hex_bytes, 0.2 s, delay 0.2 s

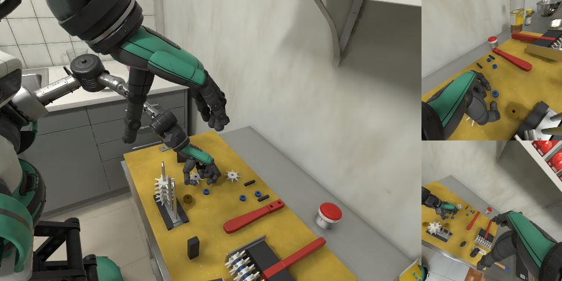R -44 178 275, 0 100 0, 87 0 49, 96, tips 15 -12 123, 21 106 124, 4 106 125, -13 107 122, -28 104 102. L 2 533 489, 5 93 -37, -99 0 -15, 16, tips 17 -25 107, 17 -69 108, 6 -43 74, -10 -40 66, -21 -39 59. Base. Camera 613, 3 59 81, 100 -6 0

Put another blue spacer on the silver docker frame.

80080080080080080000080080080080080080080080080080080080080080080080477C8BD800800800D3A800800800800800800800800800800800800800800800800800800
